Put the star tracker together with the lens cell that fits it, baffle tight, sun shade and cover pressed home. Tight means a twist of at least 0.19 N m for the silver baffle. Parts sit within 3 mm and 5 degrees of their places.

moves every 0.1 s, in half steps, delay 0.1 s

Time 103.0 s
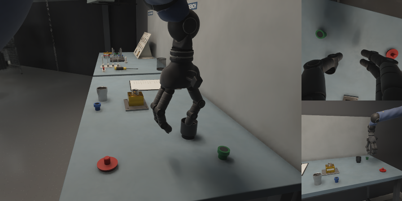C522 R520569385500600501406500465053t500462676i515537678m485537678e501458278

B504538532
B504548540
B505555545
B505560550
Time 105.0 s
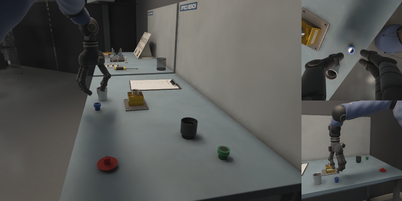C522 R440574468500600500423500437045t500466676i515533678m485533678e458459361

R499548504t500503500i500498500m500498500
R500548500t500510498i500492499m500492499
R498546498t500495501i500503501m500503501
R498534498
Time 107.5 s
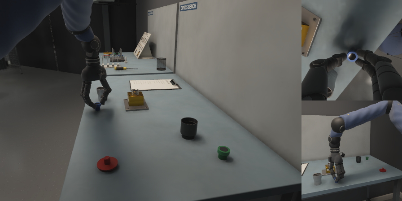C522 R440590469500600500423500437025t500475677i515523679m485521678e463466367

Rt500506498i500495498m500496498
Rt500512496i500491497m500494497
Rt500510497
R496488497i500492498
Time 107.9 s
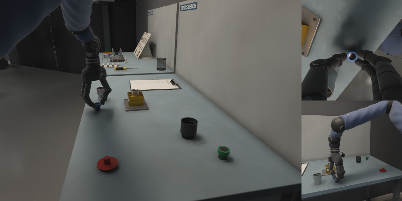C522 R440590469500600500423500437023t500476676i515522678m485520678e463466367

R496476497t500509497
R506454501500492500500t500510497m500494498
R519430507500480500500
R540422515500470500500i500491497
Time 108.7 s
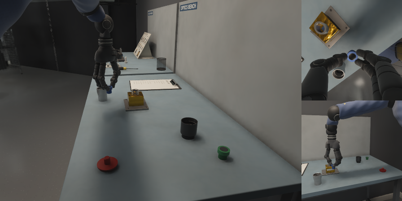C522 R456569475500600500446500416022t500476676i515522678m485520678e456457365

R596462532500462498500t500512496e510516536
R590474531500464498500
R582488530500468498500
R559502520501474496500
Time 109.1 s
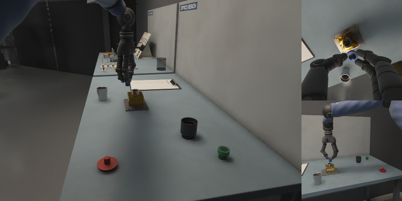C522 R477563482499600500471499404022t500476676i515522678m485520678e454457372

R531516511501484496500
R510516502500492498500
hold
hold
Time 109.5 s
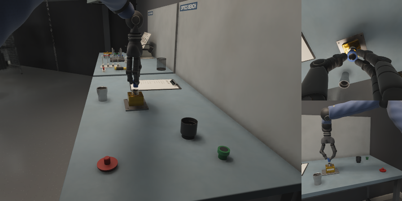C522 R484566484499600499482499402022t500476676i515522678m485520678e454457378

R496496499502500498500
hold
R498498498
R496502497
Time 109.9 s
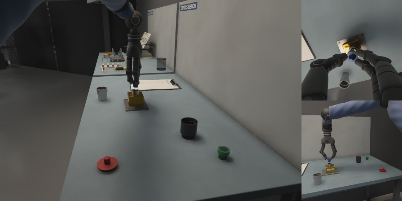C522 R484566485500600500482500402022t500476676i515522678m485520678e454458377

R494504497
R496504497
R496504497
R496506497
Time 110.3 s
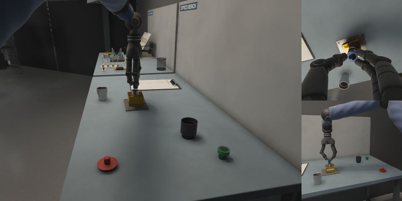C522 R484568484500600500482500402022t500476676i515522678m485520678e455458377

R496506497
R496506497
R496506497
R496506499
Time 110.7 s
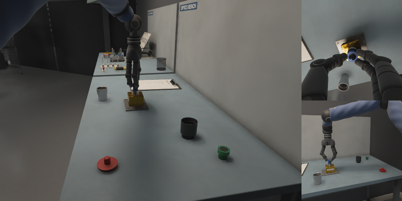C522 R484570484500600500482500402022t500476676i515522678m485520678e456459376

R496506499
R498510500
R498512500
R498508500
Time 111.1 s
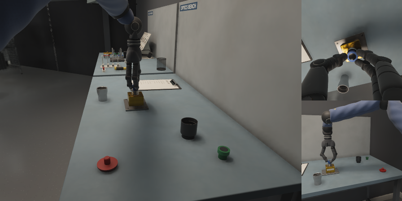C522 R484573484500600500482500402022t500476676i515522678m485520678e457460377

R498506500
R498506500
R498508500
R498508500
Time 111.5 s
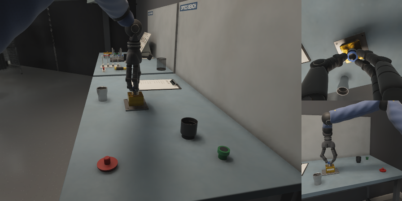C522 R484575484500600500482500402022t500476676i515522678m485520678e457461377

R498508500
hold
R498496500
hold
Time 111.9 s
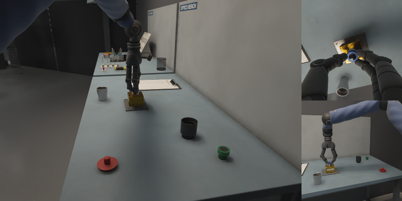C522 R483575484500600500482500402022t500477676i515522678m485520677e458462377

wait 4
R496500501t500508497i500491497m500494498
Rt500502499i500497499m500498499
Rt500499500i500501500m500501500
R498498500t500498500i500502500m500502500
R498496500t500496500i500503500m500503500
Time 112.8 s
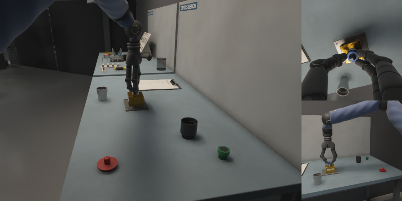C522 R483575484500600500482500402025t500476676i515524678m485521678e458461377

R498490500500498500500t500495500i500504500m500505500
R496478499500494500500t500487501i500513500m500516500
R492464499500488500500t500480501i500521500m500523500e502502502
R470450507500476500500t500479501i500521500m500523500e499500504
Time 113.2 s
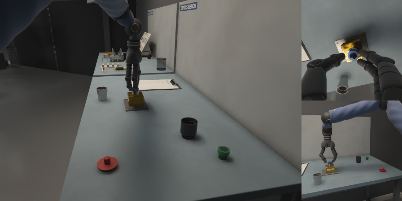C522 R483573485500600500486500401044t500466676i515533678m485532678e457460377

R442446517500464500500e479482515
R410462530498456500500e469474527
R388484538498452500500e490498535
R386502542500452500500e498508538
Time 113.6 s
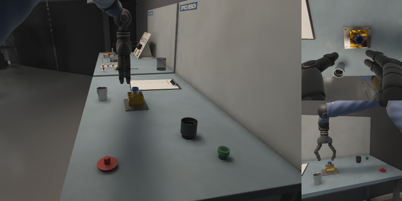C522 R468564490500600500515500401079t500449677i515550678m485550678e452456379

R388510540500454500500e499512540
R392516537500456502500e505518545
R406524531502460502500e501516541
R440528518502470502500e503516529
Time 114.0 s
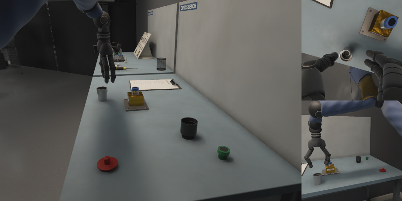C522 R445567498501600499547499412079t500449677i515550678m485550678e451458388

R470524507502482502500e517526519
R489514502502492502500e523524510
Re513514504
hold
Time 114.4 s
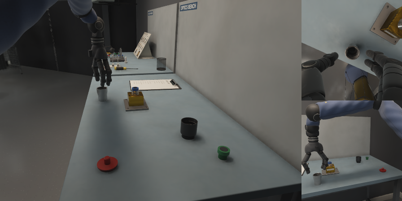C522 R439572500500600500558500418079t500449677i515550678m485550678e452461392

hold
hold
hold
R501498496
R501498496
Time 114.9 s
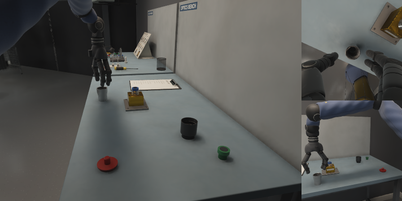C522 R439572501500600500558500418079t500449677i515550678m485550678e453461392

hold
hold
R496506499t500504499i500496500m500496500
R496518499t500511499i500488500m500488500
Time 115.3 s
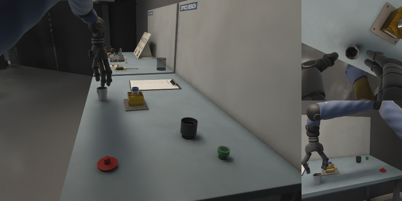C522 R439572500500600500558500418079t500449677i515550678m485550678e453461392

R498536498t500504500i500497500m500497500
R498550498t500502500i500498500m500498500
R498556500t500501500i500499500m500499500
R498554500t500507499i500494499m500494499
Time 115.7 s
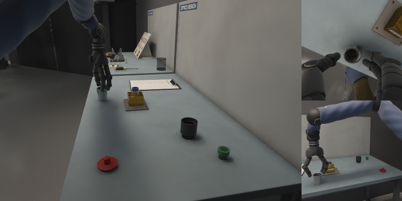C522 R439580500500600500558500418067t500455677i515544678m485544678e455464394

R496540497t500503500i500497500m500497500e520528512
R497524495e515522509
R498508498t500506500i500495500m500495500e507512505
Rt500501500i500498500m500498500e503508505
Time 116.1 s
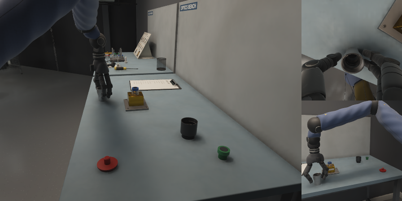C522 R439590500500600500558500418060t500459676i515541678m485541678e458469396

Rt500504500i500496500m500497500
Rt500498500i500501500m500500501
Rt500503500i500496500m500497500
Rt500504500i500495500m500495500
hold
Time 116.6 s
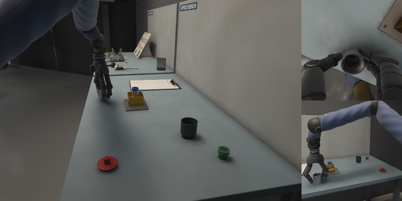C522 R439590500500600500558500418052t500463676i515537678m485537678e458469396

Rt500504500i500495500m500495500
Rt500504500i500495500m500495500
Rt500504500i500495500
Rt500501500i500495500m500501500
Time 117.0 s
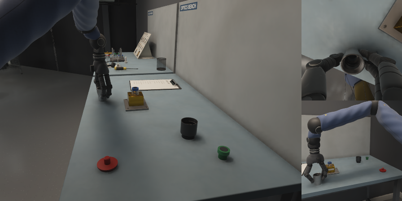C522 R439590500500600500558500418041t500468676i515530678m485532678e458469396

Rt500503499i500498499m500498499
Rt500510497i500493498m500492498
Rt500517494i500488496m500486496
R498494498t500519494i500486496m500485496
R498482498i500486496
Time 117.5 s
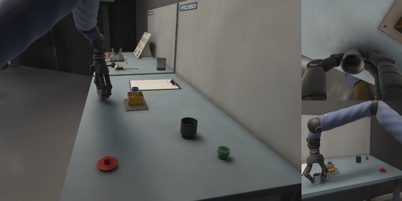C522 R439590500500600500558500418038t500470676i515529677m485531677e458469396

R498466498500498500500i500486496
R507440495500486500500
R522418489500472500500
R546414479500464498500
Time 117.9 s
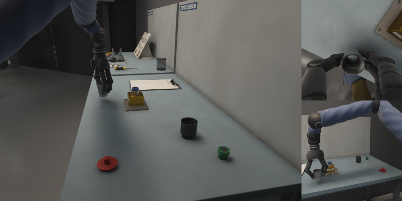C522 R442578499500600500566501425037t500470676i515529677m485531677e455463391

R570426471498460498500e490474464
R587442466498458500500
R597454464498458500500
R598460462498458498500
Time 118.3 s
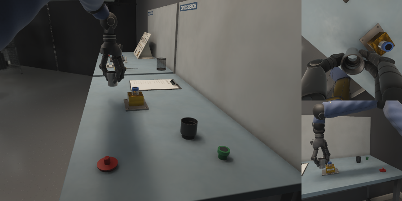C522 R458566493499600500584501446037t500470676i515529677m485531677e454459384

R593464463498460498500
R591476465500462498500e498496486
R583492467500466498500e506504491
R555510477498474498500e508508499
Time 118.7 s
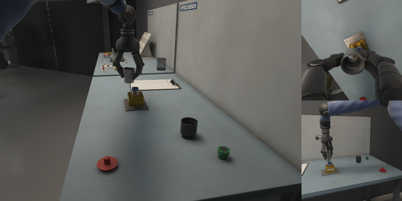C522 R478561486499600501596501474037t500470676i515529677m485531677e452456377

R522518489498484498500
R503514496
hold
R496496499500500498500
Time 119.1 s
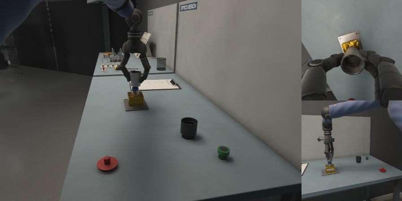C522 R484564484499600500599501484037t500470676i515529677m485531677e454457376

hold
hold
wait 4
R494496499
R494500499
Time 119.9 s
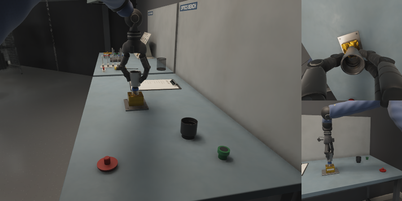C522 R484564484500600500599500484037t500470676i515529677m485531677e454457376

R494504499
R496504499
R496504499
R496504499
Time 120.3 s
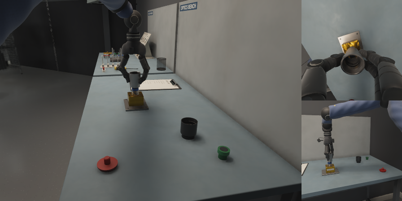C522 R483566484500600500599500484037t500470676i515529677m485531677e454457377

R496504499
R496506499
R498506500
R498504498
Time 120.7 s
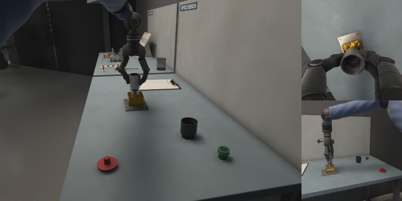C522 R483568484500600500599500484037t500470676i515529677m485531677e455458377

R498504498
R496506497
R496506497
R498504498
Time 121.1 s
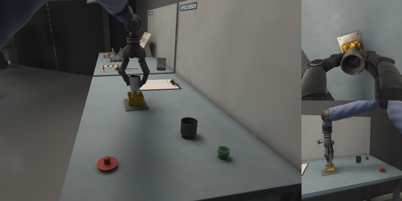C522 R483570484500600500599500484037t500470676i515529677m485531677e456459377

R498504500
R496506499
R496506499
R498496500
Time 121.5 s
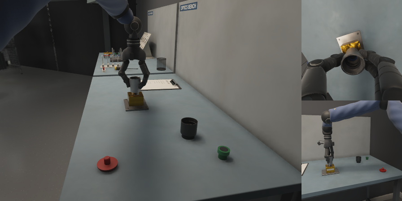C522 R483572484500600500599500484037t500471675i515529677m485531677e456460377

hold
hold
hold
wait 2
R496496499500526500500
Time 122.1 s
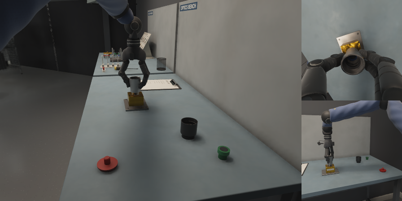C522 R483572484500600500599500484037t500471676i515529677m485531677e456460377

R498496500500554500500t500515496i500487497m500487497
R498496500500576500500t500513496
R498496500502590500500i500488497m500488498
R498498500502598498500t500512497i500488497e533536499
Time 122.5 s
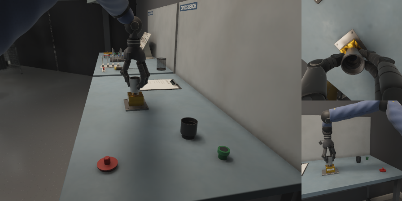C522 R483572484500600500582500443037t500471676i515529678m485531678e459462377

R498498500500598500500i500489497m500489498
R498498500500598500500m500489497
R498498500500598500500
R496498499500598500500e524534504
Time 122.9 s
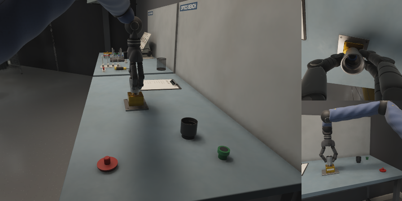C522 R484572484500600500521500402037t500471676i515529678m485531678e464468376

R496498497500598500500
R496498497502598500500
R496498497502598500500
R496498497500598502500
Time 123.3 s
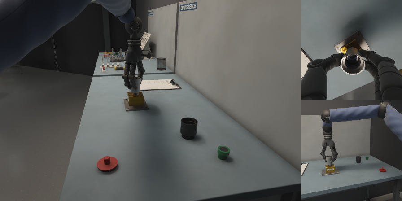C522 R484572484501600500442501419037t500470676i515529678m485530678e469475375

R496498499500594502500t500512496m500490498e505508509
R494498499500590500500e499498506
R494498499500588500500
R496498499500588500500i500490497
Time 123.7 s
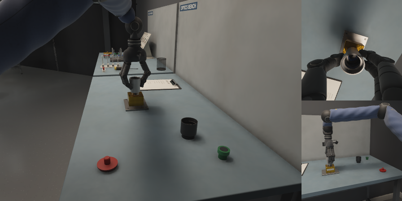C522 R484572483500600500405500468037t500469676i515528678m485530678e469475375

R496498499500586500500e497500506
R494498499500586500500
R494496501502586500500
R496498499502588502500e508508503
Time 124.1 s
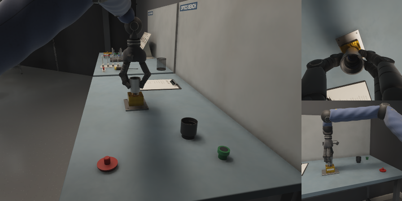C522 R484572483501600500408501539037t500469676i515528677m485529678e470476374

R496498499502588502500e493490505
R496496501500586500500
R496496501500586500500
R496498501502586500500
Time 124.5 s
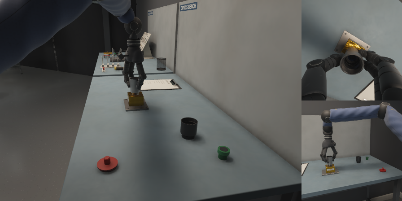C522 R484572483501600499445501583037t500469676i515527677m485529678e469475375

R496498499502586500500e500498502
R496496501502586500500
R496496501502588500500
R496498501502586502500e504508503
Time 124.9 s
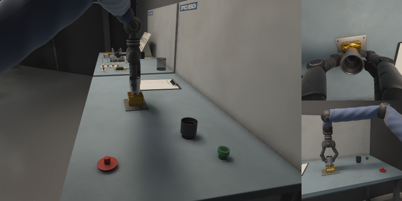C522 R483572483501600500507500600037t500469676i515527677m485529678e469475375

R496498501502586500500e493492505
R496496501500586500500
R496496501502582500500e506508503
R496498501502574500500e489486502
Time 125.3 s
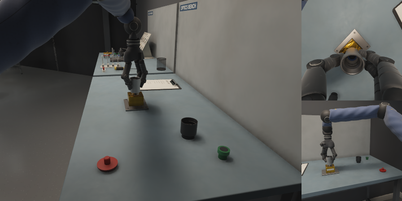C522 R483572484500600499567500575037t500469676i515527677m485529678e469474375

R496496499502556500500e477470504
R496496499502528500500
hold
hold
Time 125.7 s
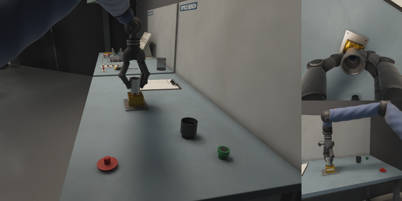C522 R483572484500600500587500549037t500470676i515528677m485530678e466470375

R496496499500494500500t500510497i500492498m500492498
R496498499500490500500t500504499i500497499m500497499
R496498499500490500500t500499500i500501500m500501500
R498498500500486500500t500498500i500502500m500502500
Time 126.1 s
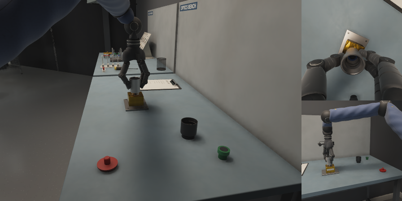C522 R483572483500600500585500552038t500469676i515529678m485531678e465470375

R498498500500466500500t500497500i500502500m500503500
R498496498502444498500t500497500i500503500m500503500
R498496498502426498500
R498496498500412500500t500498500
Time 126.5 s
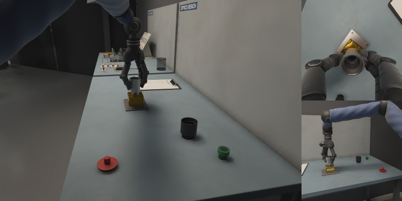C522 R483572484500600500565500576045t500466676i515532678m485534678e464468375

R496496497498404500500t500499500e476472512
R498496498500402500500i500501500
R498496498500400500500i500502500
R501498496500400500500
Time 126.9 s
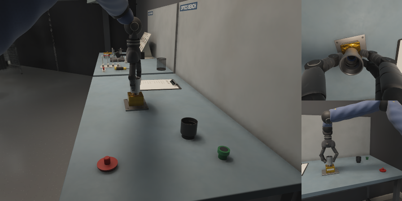C522 R483572483500600500497500600048t500464676i515533678m485535678e459462376

R498496498500402498500
R498494500500400498500t500499500
R498494500500400500500e467472517
R498496500500400500500
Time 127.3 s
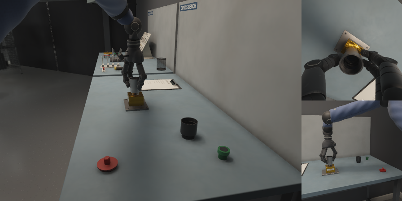C522 R483572483500600499422500563049t500464676i515535678m485535678e450454378

R498496500500400500500
R498496498500398500500
R498498498500398500500
R498498500502400498500
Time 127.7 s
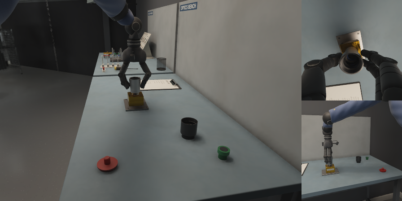C522 R484572483500600499400500500049t500463676i515535678m485535678e444449381

R498496500502406498500e488494510
R498494500500408500500e503504507
R498496498500408500500e509508506
R498498500500406500500e507506505
